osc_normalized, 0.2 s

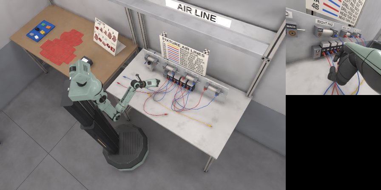R 486 350 122, 22 38 -90, 97 -3 22, 9, tips 22 36 129, 24 77 131, 8 52 89, -13 49 79. Base. Camera 609 -826 1925, -12 50 -86, 99 -2 -15

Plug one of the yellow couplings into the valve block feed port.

[-0.108, -0.086, -0.045, 0.002, 0.067, 0.177, 0.84, 0.000, 0.000, 0.000, 0.000, 0.000, 0.000, 0.000, 0.000, 0.000, 0.000, 0.000, 0.000, 0.000, 0.000, 0.000]
